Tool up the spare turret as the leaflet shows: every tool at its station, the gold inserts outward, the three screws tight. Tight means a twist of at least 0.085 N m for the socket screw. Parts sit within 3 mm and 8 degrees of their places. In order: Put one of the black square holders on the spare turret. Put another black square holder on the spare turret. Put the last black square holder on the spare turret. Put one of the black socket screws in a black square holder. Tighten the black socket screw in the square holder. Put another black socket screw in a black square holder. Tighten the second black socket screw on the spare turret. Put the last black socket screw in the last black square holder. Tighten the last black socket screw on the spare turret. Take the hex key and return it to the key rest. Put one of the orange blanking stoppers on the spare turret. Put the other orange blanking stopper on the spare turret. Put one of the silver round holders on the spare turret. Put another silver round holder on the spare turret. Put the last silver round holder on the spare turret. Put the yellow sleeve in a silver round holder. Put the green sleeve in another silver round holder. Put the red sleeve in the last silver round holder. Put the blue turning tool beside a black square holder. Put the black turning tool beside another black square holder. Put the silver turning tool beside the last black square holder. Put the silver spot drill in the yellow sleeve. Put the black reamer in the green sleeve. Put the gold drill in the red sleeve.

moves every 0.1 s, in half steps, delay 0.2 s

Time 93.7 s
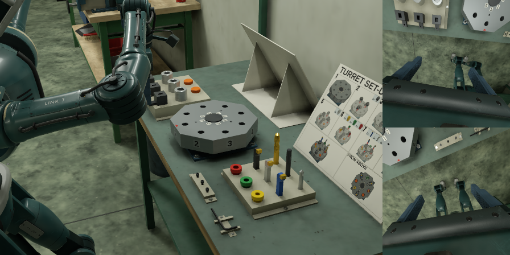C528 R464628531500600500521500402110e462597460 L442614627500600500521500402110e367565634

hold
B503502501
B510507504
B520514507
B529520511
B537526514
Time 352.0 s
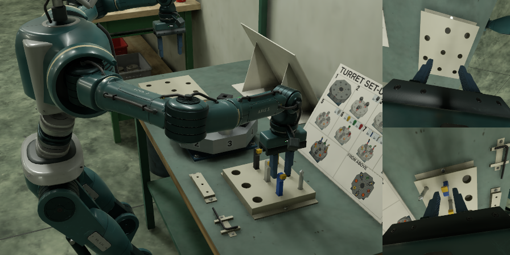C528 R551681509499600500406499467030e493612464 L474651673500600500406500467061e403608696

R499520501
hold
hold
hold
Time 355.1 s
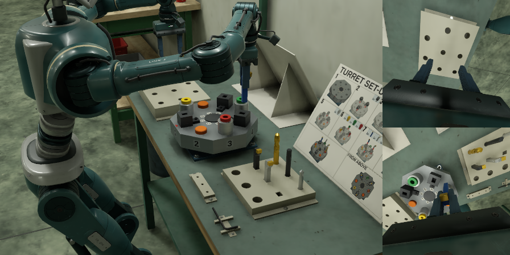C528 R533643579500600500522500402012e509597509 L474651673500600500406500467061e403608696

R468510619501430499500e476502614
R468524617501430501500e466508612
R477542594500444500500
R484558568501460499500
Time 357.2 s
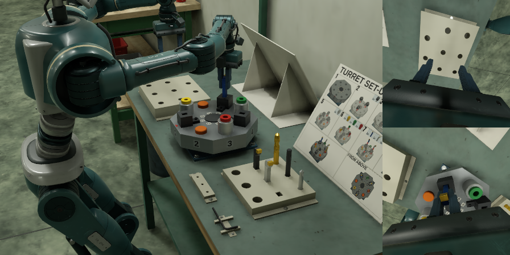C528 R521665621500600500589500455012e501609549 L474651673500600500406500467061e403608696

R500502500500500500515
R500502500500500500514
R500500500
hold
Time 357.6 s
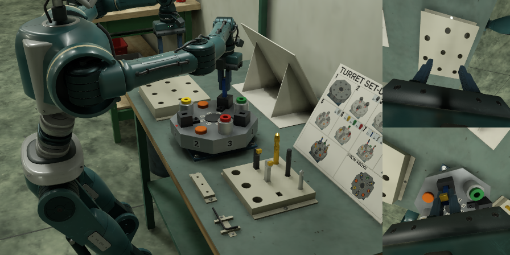C528 R521666621500600500589500455015e501610549 L474651673500600500406500467061e403608696

hold
hold
R500486500
R500470500
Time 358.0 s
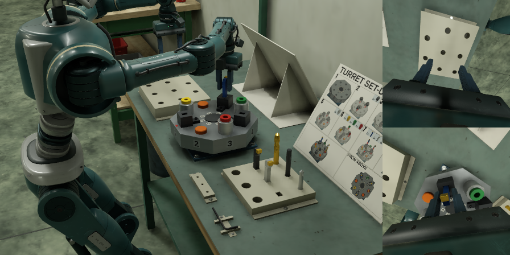C528 R521666621500600500589500455026e501610549 L474651673500600500406500467061e403608696

R500450500e499468501
R500438497500500500503e499462499
R503430486500496500500e503462489
R508434468500490500500e511464465
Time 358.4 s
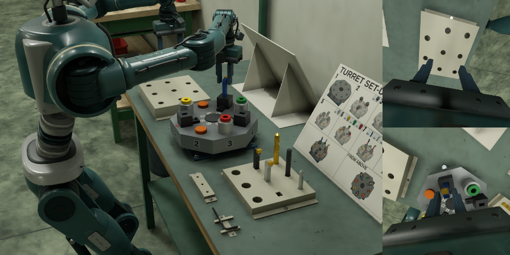C528 R522658621500600500589500455026e501606549 L474651673500600500406500467061e403608696

R519452433500480500500
R524476400500472500500
R528498385500468500500
R531512379499464501500
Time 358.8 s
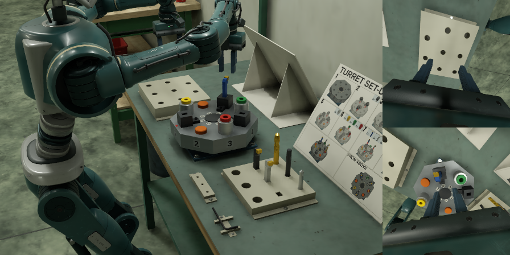C528 R524646611501600500594499465029e504599541 L474651673500600500406500467061e403608697

R528524379499464501500e517514387
R525532379499464501500e507516386
R527534380500464503500e497518387
R528538382499464501500
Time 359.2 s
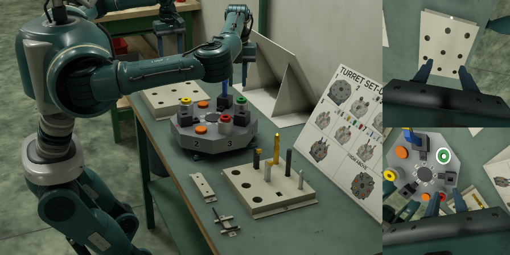C528 R530649585501600500600499490029e510601516 L474651673500600500406500467061e403608696

R528544385500466500500
R525552387500468500500
R524564397500470500500
R522576410500474500500
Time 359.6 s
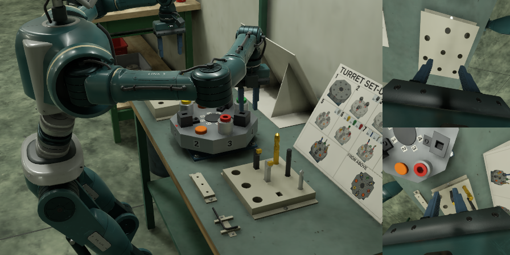C528 R536658560500600501599500516029e508606493 L474651673500600500406500467061e403608696

R514578442497482500500e482526461
R506578469497490500500e493522487
R503570489e497522497
R502562496
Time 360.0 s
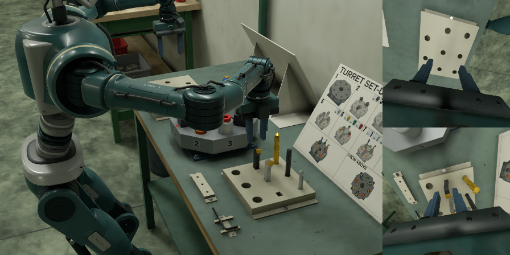C528 R540674544500600500594500533029e503613479 L474651673500600500406500467061e403608696

R500546500
R499534501
R499518501
R500506500
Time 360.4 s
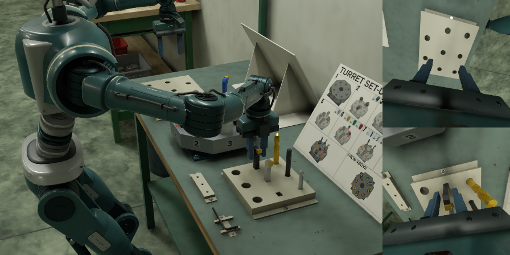C528 R540686543500600500594500534029e502618479 L474651673500600500406500467061e403608697

hold
hold
R501500501500500500470
hold
R500500500
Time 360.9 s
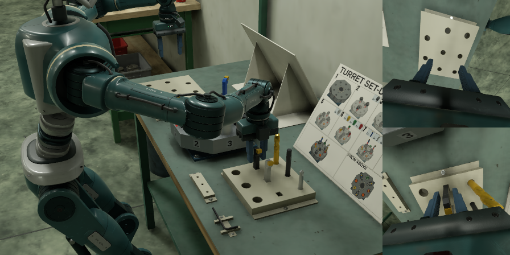C528 R540688543500600500594500533029e502619479 L474651673500600500406500467061e403608697

hold
hold
hold
hold
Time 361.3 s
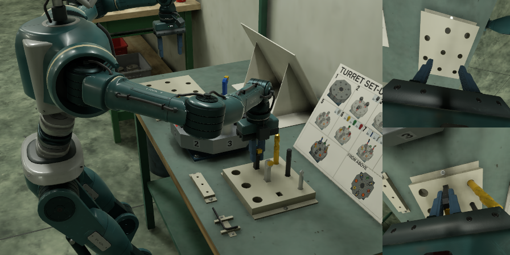C528 R540688543500600500594500533012e502619479 L474651673500600500406500467061e403608697

R500486500
R500468500
R497446503500504500500
R490430507500508500500
R473418526500524500500
R451414547500544500500e510464516
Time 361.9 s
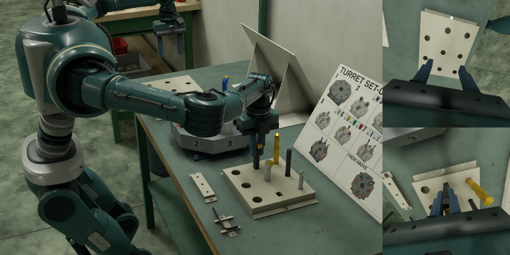C528 R540682543500600500595500532012e502616478 L474651673500600500406500467061e403608696

R432420565500560500500e512462527
R418432576500570500500e516466540
R410444580501576501500
R409452579500576503500
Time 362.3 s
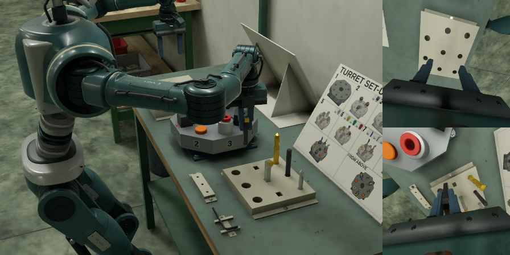C528 R530664552501600500600499503012e504609481 L474651673500600500406500467061e403608696

R409458581500578503500
R409462584500580500500
R409472584500580500500
R412486579501576501500e507476585
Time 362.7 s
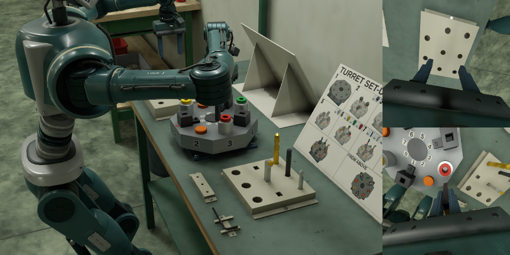C528 R511653569500600500586500449012e508604494 L474651673500600500406500467061e403608696

R422510569501568501500e502486578
R438530557501554501500e500500566
R464540535501534501500e499512542
R486534514
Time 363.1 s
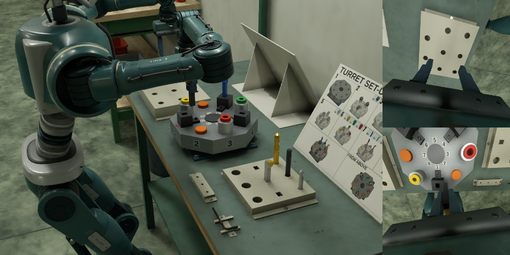C528 R492650586500600499546499411012e509599513 L474651673500600500406500467061e403608696

R496520504501504499500
hold
R500500500500500500500
hold
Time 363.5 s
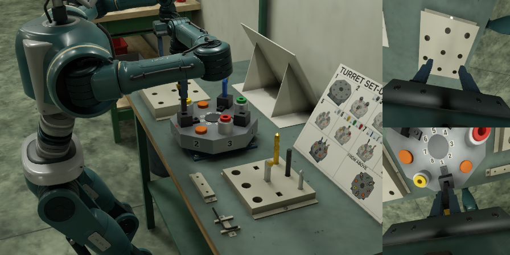C528 R487657590500600500532500405012e509601519 L474651673500600500406500467061e403608696

hold
R500502497
R502506496
R502512496
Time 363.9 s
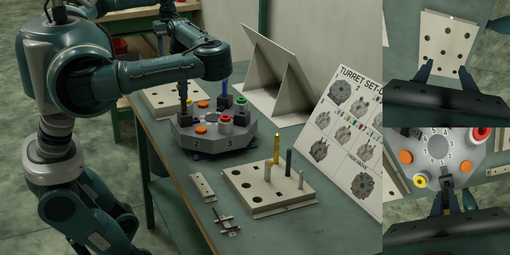C528 R487657590500600500532500405012e509601519 L474651673500600500406500467061e403608696

R501516499
R500524500
R500530500
R500526500
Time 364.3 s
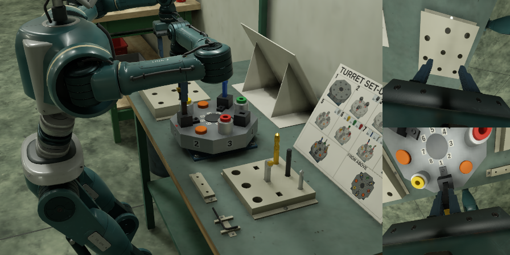C528 R487660590500600500532500405012e510603518 L474651673500600500406500467061e403608696

R500516500
R500508500
hold
hold
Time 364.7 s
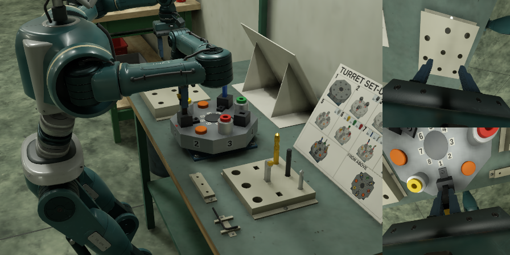C528 R487665590500600500532500405012e510606518 L474651673500600500406500467061e403608696

hold
R500500500500500500515
R500498500500500500514
hold
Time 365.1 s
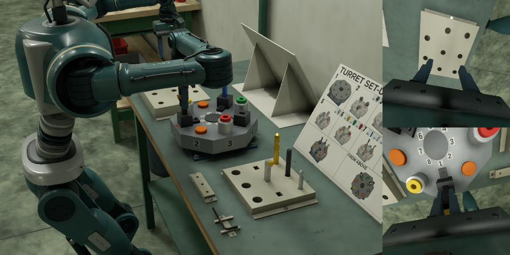C528 R487666590500600500532500405013e510606518 L474651673500600500406500467061e403608696

hold
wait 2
R500486500
R501468501
R503448500
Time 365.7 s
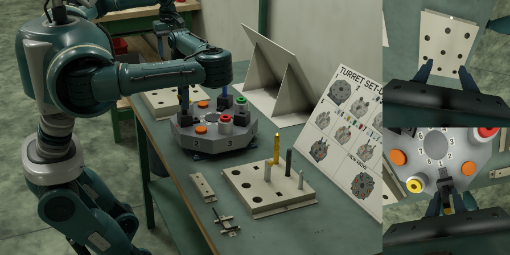C528 R487666590500600500532500405026e510606518 L474651673500600500406500467061e403608696

R503436497500502500503
R510432485500510500500
R526436469500522500500
R552456442500540500500e496476432
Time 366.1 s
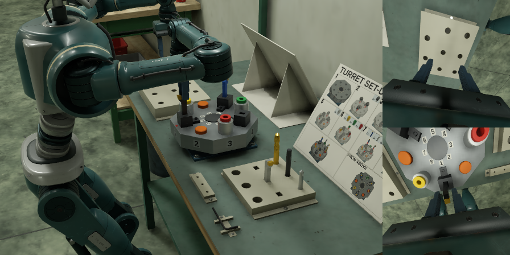C528 R488655590500600500531500405027e509601518 L474651673500600500406500467061e403608696

R573480420499554501500e494490406
R583500407499562501500e488502398
R587514406500566500500
R587522406500568500500
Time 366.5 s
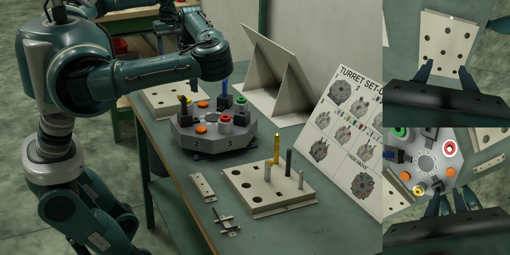C528 R498646578500600500504500400029e509596504 L474651673500600500406500467061e403608696

R586528407500566500500
R584534409497566500500
R586538410497564500500
R584544411499562499500e476518449
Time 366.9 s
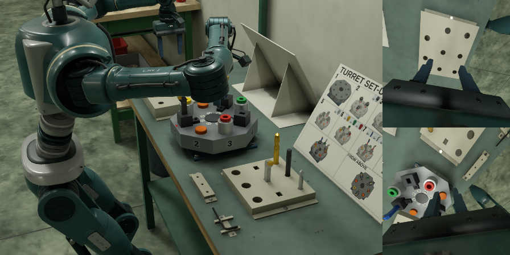C528 R516650558499600501456500410029e504600483 L474651673500600500406500467061e403608696

R581550414499560499500e478518457
R577560421500556500500e485518473
R568570429500550500500
R548576449499536499500
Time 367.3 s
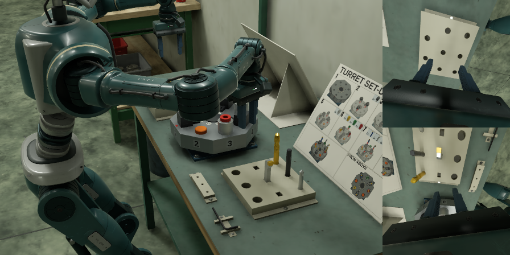C528 R534659538499600500419499441029e499605472 L474651673500600500406500467061e403608696

R526576472500520497500
R512572489500508497500
R503564497
R500552500
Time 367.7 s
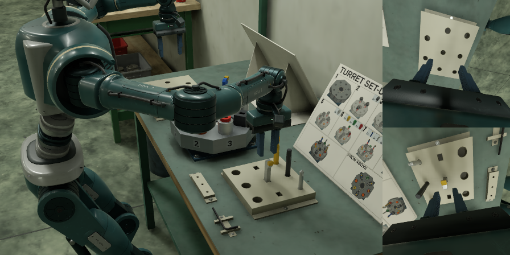C528 R545675527499600500406499466029e498610470 L474651673500600500406500467061e403608696

R500538500
R499518501
R499506501
hold
